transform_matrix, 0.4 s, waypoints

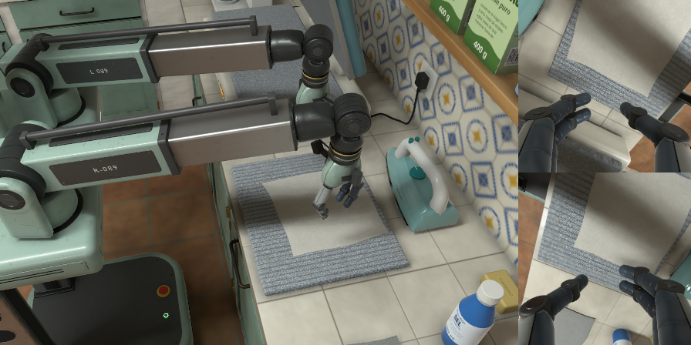R 642 -299 1039, 0 0 -100, 89 45 0, 40, tips 0 -31 145, 12 27 146, -12 27 146. L 664 -52 1034, 1 1 -100, -89 -45 -1, 37, tips 0 29 145, 12 -26 146, -12 -26 146. Camera 339 -891 1816, 16 67 -72, 97 -23 0
right matrix: -0.450 0.893 -0.001 0.642 0.893 0.450 -0.002 -0.299 -0.002 -0.002 -1.000 1.039; gripper: 0.040; thumb: 0.000 -0.031 0.145; index: 0.012 0.027 0.146; middle: -0.012 0.027 0.146
left matrix: 0.451 -0.892 0.005 0.664 -0.892 -0.451 0.006 -0.052 -0.003 -0.007 -1.000 1.034; gripper: 0.037; thumb: 0.000 0.029 0.145; index: 0.012 -0.026 0.146; middle: -0.012 -0.026 0.146

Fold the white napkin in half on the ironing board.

right matrix: -0.079 0.997 0.009 0.679 0.997 0.079 -0.002 -0.281 -0.003 0.009 -1.000 0.976; gripper: 0.041; thumb: 0.000 -0.030 0.145; index: 0.012 0.029 0.146; middle: -0.012 0.029 0.146
left matrix: 0.079 -0.997 0.012 0.666 -0.997 -0.079 -0.002 -0.100 0.002 -0.012 -1.000 0.977; gripper: 0.041; thumb: 0.000 0.030 0.146; index: 0.012 -0.028 0.147; middle: -0.012 -0.028 0.147
